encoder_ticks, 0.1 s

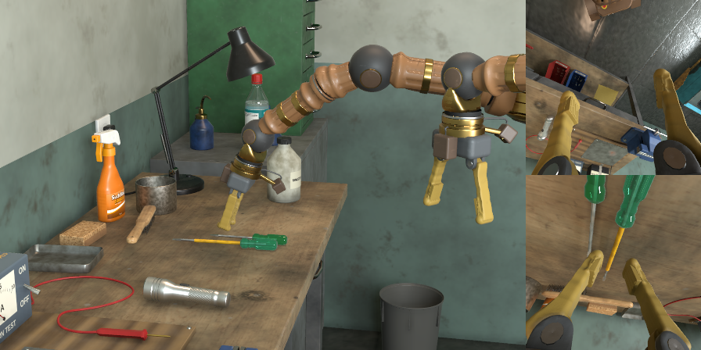R joints 109 37 -32 56 36 -34 -22, 469 -708 63, 23 -24 -94, 71 70 0, 29. L joints 116 2 77 85 116 82 -102, 427 -61 257, 0 0 -100, 0 100 0, 100. Torso joints 481. Camera 1391 859 661, -52 -81 -26, -84 54 0
3285,2469,1682,2684,2452,1664,1797,29,3363,2075,2925,3015,3366,2975,887,100,481

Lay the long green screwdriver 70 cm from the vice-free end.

3270,2472,1692,2675,2455,1668,1797,29,3363,2074,2925,3014,3366,2976,886,100,481
